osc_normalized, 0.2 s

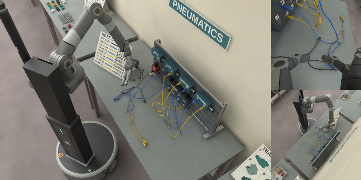R 413 -360 120, -37 -57 -73, -90 41 14, 34, tips 0 -30 158, 30 125 157, 0 28 160, -30 124 157. Base. Camera -719 -960 1515, 57 31 -76, 46 -89 -2

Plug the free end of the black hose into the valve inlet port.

[-0.067, -0.117, -0.166, 0.005, -0.026, -0.289, 0.67, 0.000, 0.031, 0.000, 0.000, 0.000, 0.000, 0.000, -0.032, 0.001, 0.000, 0.000, 0.000, 0.000, 0.000, 0.000]
